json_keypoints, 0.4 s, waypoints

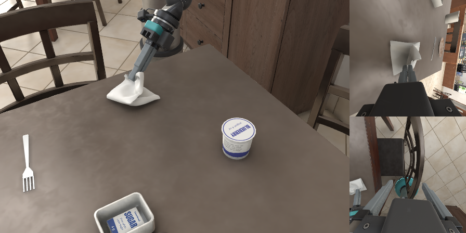R 400 20 1015, 0 0 -100, 0 -100 0, 80. L 221 339 801, 70 29 -65, 60 25 76, 2. Camera 433 1040 1338, -30 -66 -68, -90 44 -2
{"right": {"points": [400.5, 20.0, 1134.5, 400.4, 70.0, 1014.5, 400.3, -30.0, 1014.5]}, "left": {"points": [136.1, 304.8, 878.7, 227.2, 341.9, 809.0, 213.9, 336.5, 792.3]}}

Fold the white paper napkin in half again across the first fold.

{"right": {"points": [400.5, 20.0, 1134.6, 400.5, 69.9, 1014.6, 400.4, -30.1, 1014.6]}, "left": {"points": [127.4, 299.3, 855.4, 223.4, 338.1, 793.5, 209.9, 332.5, 773.9]}}
